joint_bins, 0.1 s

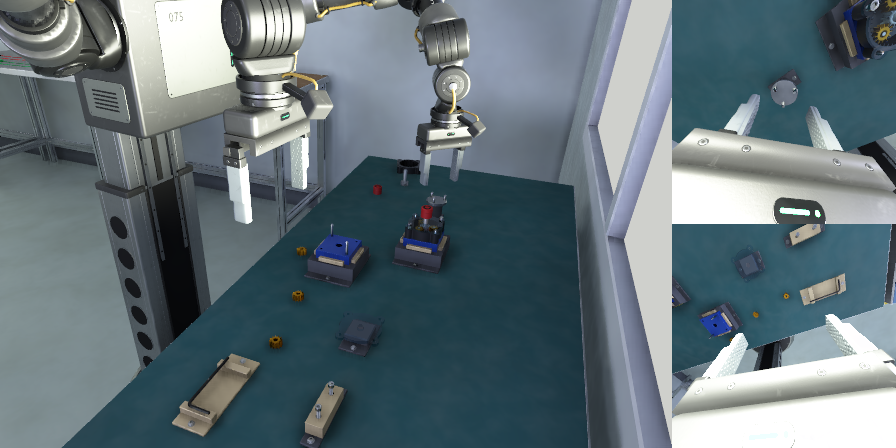R joints 117 38 -108 106 -84 20 156, 509 -287 256, 0 0 -100, 0 -100 0, 110. L joints 106 24 -127 92 -60 14 116, 567 239 108, 0 0 -100, -64 -77 0, 66. Torso joints 781. Base. Camera 864 -739 515, -44 77 -47, 86 50 1

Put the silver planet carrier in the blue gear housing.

128 128 128 128 128 128 128 255 128 128 128 128 128 128 126 152 128 128 128 128
